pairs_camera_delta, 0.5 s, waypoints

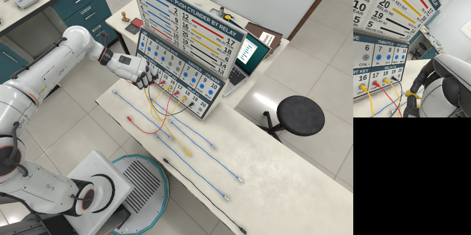R -135 -155 740, 24 46 86, 96 3 -29, 0, tips 25 54 154, 26 81 156, 9 64 89, -14 61 80, -32 59 72. Base. Camera 892, -5 -35 -93

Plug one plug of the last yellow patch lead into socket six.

position x=+79 y=-63 z=+65 rotation rx=-8.2 ry=+17.8 rz=+3.0 thumb thumb_x=+2 thumb_y=+14 thumb_z=-7 index index_x=+2 index_y=-13 index_z=-7 middle middle_x=+0 middle_y=+0 middle_z=+0 ring ring_x=+0 ring_y=+0 ring_z=+0 little little_x=+0 little_y=+0 little_z=+0
